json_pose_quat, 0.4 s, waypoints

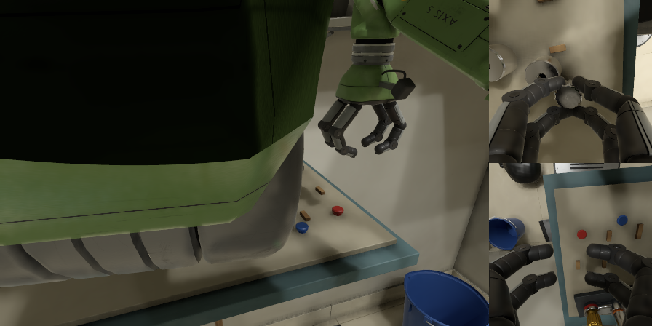R 383 -119 138, 0 0 -100, 0 100 0, 35, tips 19 -26 131, 18 25 131, -18 24 130, -18 -25 131. L 372 164 80, 0 0 -100, -99 16 0, 7, tips 21 9 143, 18 -14 146, -18 0 141, -18 5 142. Base. Camera -35 187 336, 89 -21 -41, -24 -97 -3
{"right": {"position": [0.383, -0.119, 0.138], "rotation": [0.000, 0.001, -1.000, 0.000], "gripper": 0.035, "thumb": [0.019, -0.026, 0.131], "index": [0.018, 0.025, 0.131], "middle": [-0.018, 0.024, 0.130], "ring": [-0.018, -0.025, 0.131]}, "left": {"position": [0.372, 0.164, 0.080], "rotation": [0.000, 0.649, -0.760, -0.002], "gripper": 0.007, "thumb": [0.021, 0.009, 0.143], "index": [0.018, -0.014, 0.146], "middle": [-0.018, 0.000, 0.141], "ring": [-0.018, 0.005, 0.142]}, "base": [0.000, 0.000, 0.000]}

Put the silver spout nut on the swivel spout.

{"right": {"position": [0.382, -0.119, 0.138]}, "left": {"position": [0.425, 0.129, 0.100], "rotation": [0.000, 0.769, -0.639, 0.001], "gripper": 0.000, "thumb": [0.018, -0.010, 0.133], "index": [0.020, 0.026, 0.118], "middle": [-0.018, 0.024, 0.123], "ring": [-0.018, -0.024, 0.122]}}
